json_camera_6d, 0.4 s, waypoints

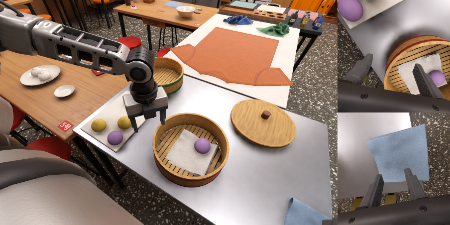R 382 268 359, -14 58 80, 80 54 -25, 40. L -61 37 511, 1 67 74, 94 -26 23, 76. Base. Head 32 48. Camera 1322, 0 -67 -74
{"right": {"position": [0.382, 0.268, 0.359], "rotation": [0.578, -0.611, 0.541, 0.805, 0.538, -0.252], "gripper": 0.040}, "left": {"position": [-0.061, 0.037, 0.511], "rotation": [-0.342, -0.696, 0.632, 0.940, -0.257, 0.226], "gripper": 0.076}, "base": [0.000, 0.000, 0.000], "head": [0.557, 0.839]}

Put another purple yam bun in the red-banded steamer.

{"right": {"position": [0.382, 0.268, 0.359], "rotation": [0.578, -0.611, 0.541, 0.805, 0.536, -0.254], "gripper": 0.040}, "left": {"position": [-0.185, 0.043, 0.543], "rotation": [-0.217, -0.724, 0.655, 0.976, -0.162, 0.144], "gripper": 0.073}, "base": [0.000, 0.000, 0.000], "head": [0.555, 0.838]}
